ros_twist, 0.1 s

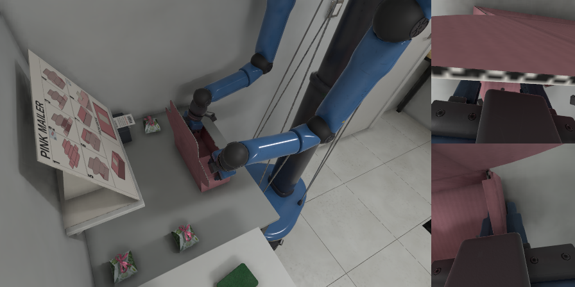R 478 -154 22, 32 -2 -95, 1 -100 2, 14. L 463 97 94, 0 -44 -90, 1 -90 44, 54. Base. Camera 772 572 875, -35 -56 -75, -89 45 8

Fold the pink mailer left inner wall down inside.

right_twist: {linear: {x: 0.000, y: 0.000, z: 0.000}, angular: {x: 0.00, y: 0.00, z: 0.00}}
right_gripper: {position: 0.009}
left_twist: {linear: {x: 0.000, y: 0.000, z: 0.000}, angular: {x: 0.00, y: 0.00, z: 0.00}}
left_gripper: {position: 0.053}
cmd_vel: {linear: {x: 0.000, y: 0.000}, angular: {z: 0.00}}
